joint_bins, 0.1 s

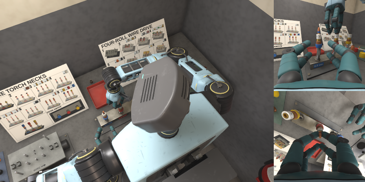R joints 71 11 -82 101 -107 98 149, 373 43 175, 0 0 -100, -48 88 0, 3, tips 19 -8 131, 19 12 131, -19 6 130, -19 -4 131. L joints 29 55 -121 111 -101 -92 -140, 290 151 120, 90 -38 22, -39 -92 0, 42, tips 19 29 131, 19 -30 132, -19 -29 131, -19 29 131. Torso joints 783. Base. Camera -88 165 1079, 45 -23 -86, -49 -87 -2

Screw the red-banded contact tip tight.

128 128 128 127 128 128 128 0 128 128 128 128 128 128 128 128 128 128 128 128 128 128 128 128 128 128 128 96 128 128 128 128 128 128 128 128 128 128 128 128 128 128 128 128
